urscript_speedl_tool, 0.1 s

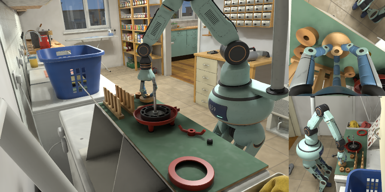R -8 421 1171, 0 100 0, 44 0 -90, 26, tips 0 -21 146, 18 11 146, -18 10 146. Base. Camera 473, -2 34 94, 100 6 0

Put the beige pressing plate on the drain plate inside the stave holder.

speedl(in_tool([-0.021, 0.040, -0.241, 0.00, 0.00, 0.00]), a=5)
rq_move(236)
set_thumb([0.000, 0.000, 0.000])
set_index([0.000, 0.000, 0.000])
set_middle([0.000, 0.000, 0.000])
set_base([0.000, 0.000, 0.00])
